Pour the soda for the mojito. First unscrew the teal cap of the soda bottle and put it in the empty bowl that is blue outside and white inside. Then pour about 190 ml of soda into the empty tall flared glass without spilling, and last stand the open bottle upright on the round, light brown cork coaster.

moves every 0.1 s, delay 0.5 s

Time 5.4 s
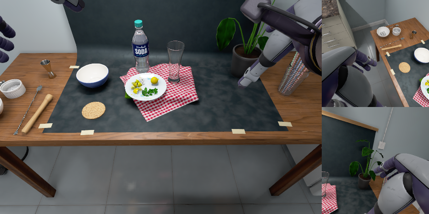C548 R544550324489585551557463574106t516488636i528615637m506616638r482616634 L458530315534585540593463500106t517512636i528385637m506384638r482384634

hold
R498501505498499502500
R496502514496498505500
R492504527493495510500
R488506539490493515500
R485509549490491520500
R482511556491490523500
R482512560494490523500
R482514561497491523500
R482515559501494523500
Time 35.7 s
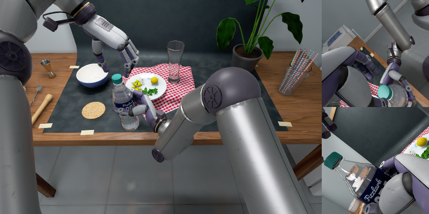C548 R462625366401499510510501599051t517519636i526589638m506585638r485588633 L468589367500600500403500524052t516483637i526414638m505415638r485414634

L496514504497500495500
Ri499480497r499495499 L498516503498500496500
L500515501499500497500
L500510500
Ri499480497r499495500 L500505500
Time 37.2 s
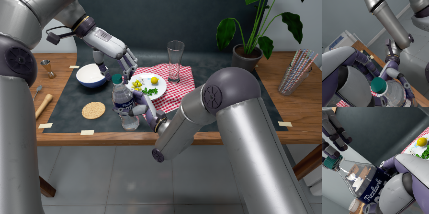C548 R462625366401500510510501599051t517519636i526589638m505585638r485587634 L467598369508600497404509525043t517478637i525419638m506418638r485417634

Ri500480497r499495499 Lt500496500i500505500m500504500r501506500
Ri500480497r499495499 Lt500501500i500499500m500504500r501506500
Ri500480497r499495499 Lm500504500r501506500
Ri500480497r499495499 Lm500504501r501506500
Ri500480497r499495500 Lm500504500r501506500
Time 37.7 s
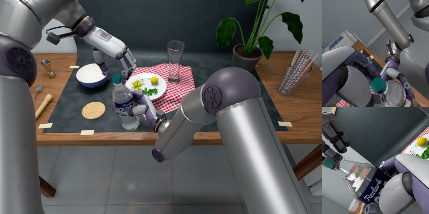C548 R462625366401499510510501599051t517519636i526589638m506585638r485587634 L467598369508600497404509525032t517473637i524426638m505424638r486427634

Ri500480497r499496500 Lm500505500r501506500
Ri500480497r499495500 Lt500494499i500502499m500502499r500496500
Ri500480497r499495499 L500500500500499500500t501485497i499507498m500504498
Ri500480497r499495499 L500500500500494500500t501481496i499509498m500505498
Ri500480497r499495499 L499500500499489500500t502482495i499510498m500506497
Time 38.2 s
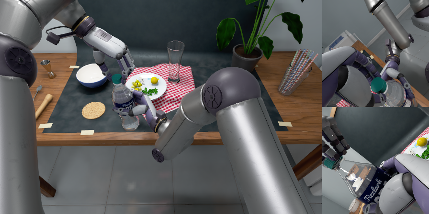C548 R462625366401499510510501599051t517519636i526588638m505585638r485587633 L467598369508600497404509525029t517474637i525426638m506430638r487436634

Ri500480497r499495499 L499500500499486501500t503479494i499512497m500508497
Ri500480497r499495499 L500500500499486501500t504476493i499514496m500509496
Ri500480497r499496500 L500500500499486500500t506473491i499516495m500510496
Ri500480497r499496500 L499500500499487500500t507470489i499518494m500511495
Ri500480497r499495500 L499500500500492500500t509467487i498520493m500513494
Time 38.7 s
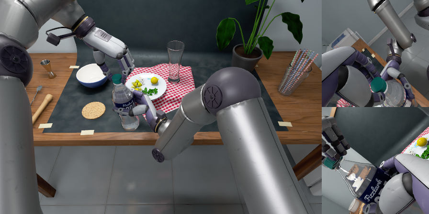C548 R462625366401499510510501599051t517519636i526588638m505585638r485587634 L467598369508600497402509519024t515470636i524427637m505431638r487434634

Ri500480497r499495499
Ri500480497r499495499
Rt501536489i500480497r499495499 Lt511468487
Ri500480497r499495499 L500499500500498501500t511470488i498519493m500512494
Ri500480497r499495499 L500500500499492501500t511473490i499517494m500511495
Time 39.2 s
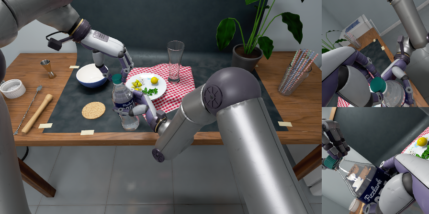C548 R462625366400499510510501600051t517519636i526588638m506585638r485587634 L467598369509600496400508495022t512468636i524428637m506432638r487433634

Rt501536490i500480497r499495499 L500500500499485501500t511475491i499516495
Ri500480497r498495500 L499499499499479501500t512476492i499514495m500510495
Ri500480497r498496500 L500499499499474501500t512478493i499514496m500509496
Ri500480497r498495500 L500499499498472501500t513478493i499513496
Ri500481498r498495499 L500499498498472501500t513480494i499514496m500504499
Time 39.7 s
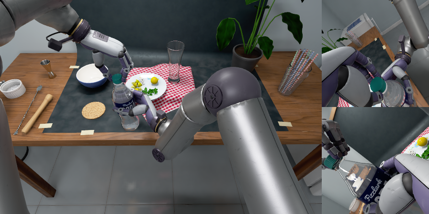C548 R462625366400499510510501600051t517519636i526588638m505585638r485587634 L467598369508600497401508492022t512468636i524428637m505432638r487433634

Ri500482498r498495499 L500499498498471501500i499515495m500501500
Ri500483498r498495499 L501499498498472501500t511482494i498518494m500502500r500503500
Rt504536490i500483498r498495499 L502498498499477501500
Rt504536490i500483498r498495499 L502498498499482501500t508487496i498518495m500503500r500503500
Ri500483498r498495499 L502498498499490500500
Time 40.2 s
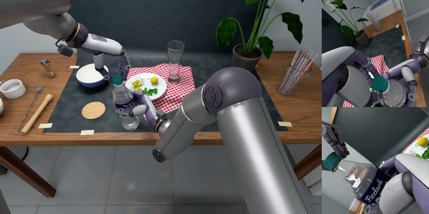C548 R462625366400499509509500600051t515519636i526587637m505585637r485588634 L466598369508600496413505451016t513465635i524427638m506438635r487433634

Ri500483498r498495500 L502499498500496500500t501486495i499511497m500502500r500502500
Ri500483498r498495500 Lt501484495i499512497m500503500r500503500
Rt505535491i500483498r498495500
Ri500483498r498494499 L501500498i499513496m500503500r500503500
Ri500484498r498494499 L499500499t504489496i499513496m500504499r500503500
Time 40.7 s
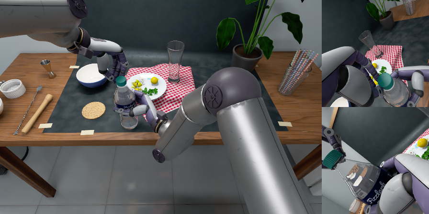C548 R463625366401499510510499599049t515520636i526586638m506584637r485588633 L466598369508600497440503420005t518458634i524433637m505442635r487437634

Ri500484498r498495499 L497498501m500505498
Ri500484498r498495500 L496494502t503489496i499513496m500505498r500502500
Ri500484498r498495500 L496490501i499511496
Rt506536490i500483497r498495500 L498485499t501501500i500502499m500497500r499494501
Ri500483497r498495499 L501482498499502500500t500520504i501487501m500484502r499484501
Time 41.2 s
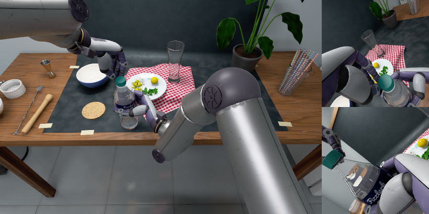C548 R462625366401499510510499599049t515520636i526586638m506584637r485588633 L466597369509600498442503419000t515451633i524435637m506443636r487441634

Ri500482497r498494499 L503486498500511501500t500532504i502482501m500478501r498474500
Ri500482498r498494499 L503493498501520501500t500529503i502478501m500477501
Ri500482498r498495500 L504496498501526501500r499488499
Rt504534491i500482498r498495500 L504497497501529501500r500495499
Ri500481497r498495500 L505499497501531501500
